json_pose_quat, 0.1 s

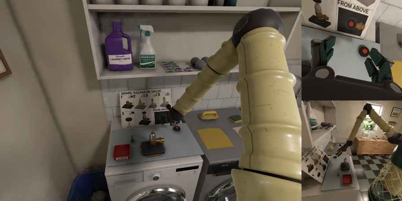R 746 -578 153, 61 -31 -73, -46 -89 0, 88. Camera 128 -48 760, 75 -46 -49, -52 -85 0
{"arm": {"position": [0.746, -0.578, 0.153], "rotation": [0.087, 0.905, -0.217, 0.356], "gripper": 0.088}}

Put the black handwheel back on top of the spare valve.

{"arm": {"position": [0.755, -0.622, 0.123], "rotation": [0.099, 0.895, -0.242, 0.361]}}
